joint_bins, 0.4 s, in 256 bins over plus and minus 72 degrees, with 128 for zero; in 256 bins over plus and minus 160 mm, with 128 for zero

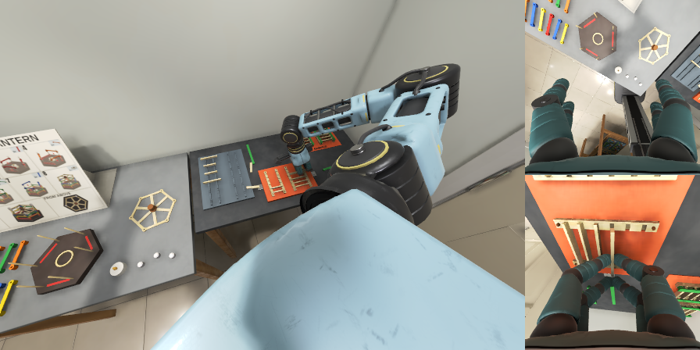R joints 42 93 -78 116 70 -75 59, 267 -467 844, -24 -22 -95, 86 -51 -10, 0, tips 19 -8 131, 19 8 132, -19 6 131, -19 -7 131. L joints 98 40 -70 76 -90 115 -53, 533 249 1180, 0 0 -100, 0 -100 0, 112, tips 19 66 131, 19 -66 131, -19 -66 131, -19 66 131. Torso joints 744. Base. Head -47 57. Camera 102 -52 1431, 38 -40 -84, -73 -69 0

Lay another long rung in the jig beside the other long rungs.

127 127 127 127 127 129 128 0 128 128 128 128 128 128 128 128 128 128 128 128 128 128 128 128 128 128 128 255 128 128 128 128 128 128 128 128 128 128 128 128 128 128 128 128 128 128
